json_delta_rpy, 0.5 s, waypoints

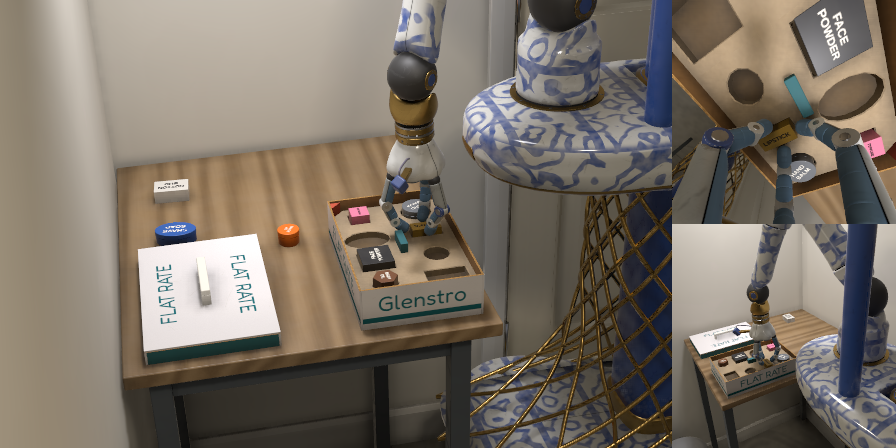R 349 180 72, -3 -1 -100, 51 -86 -1, 31, tips 0 -24 147, 20 12 147, -20 12 147. Base. Camera 716 1692 959, -13 -86 -50, -98 18 -5

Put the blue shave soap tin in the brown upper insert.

{"arm": {"position": {"x": 0.8, "y": -0.1, "z": 28.3}, "thumb": {"thumb_x": 0.0, "thumb_y": -0.1, "thumb_z": 0.0}, "index": {"index_x": 0.1, "index_y": 0.2, "index_z": 0.2}, "middle": {"middle_x": -0.9, "middle_y": 0.1, "middle_z": 0.0}}, "base": {"forward": -0.2, "left": 0.0, "turn_left": 0.0}}
